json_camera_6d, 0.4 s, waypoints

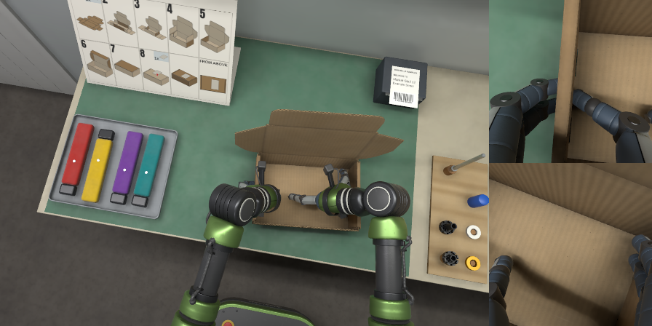R 196 62 986, -14 -18 97, 93 -37 7, 126, tips 0 -75 145, 12 74 146, -12 74 147. L 33 69 986, -6 -10 99, 99 9 7, 4, tips 0 8 141, 12 -13 145, -12 -12 144. Base. Camera 1760, 1 -26 -97
{"right": {"position": [0.196, 0.062, 0.986], "rotation": [-0.352, -0.909, -0.223, 0.925, -0.374, 0.066], "gripper": 0.126, "thumb": [0.000, -0.075, 0.145], "index": [0.012, 0.074, 0.146], "middle": [-0.012, 0.074, 0.147]}, "left": {"position": [0.033, 0.069, 0.986], "rotation": [0.096, -0.991, -0.093, 0.994, 0.090, 0.070], "gripper": 0.004, "thumb": [0.000, 0.008, 0.141], "index": [0.012, -0.013, 0.145], "middle": [-0.012, -0.012, 0.144]}, "base": [0.000, 0.000, 0.000]}

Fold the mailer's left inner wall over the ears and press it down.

{"right": {"position": [0.185, 0.075, 0.913], "rotation": [-0.347, -0.911, -0.222, 0.928, -0.367, 0.059], "gripper": 0.126, "thumb": [0.000, -0.075, 0.145], "index": [0.012, 0.074, 0.146], "middle": [-0.012, 0.074, 0.147]}, "left": {"position": [0.033, 0.069, 0.986], "rotation": [0.096, -0.991, -0.092, 0.994, 0.090, 0.069], "gripper": 0.000, "thumb": [0.000, -0.005, 0.134], "index": [0.012, 0.001, 0.139], "middle": [-0.012, 0.002, 0.139]}, "base": [0.000, 0.000, 0.000]}
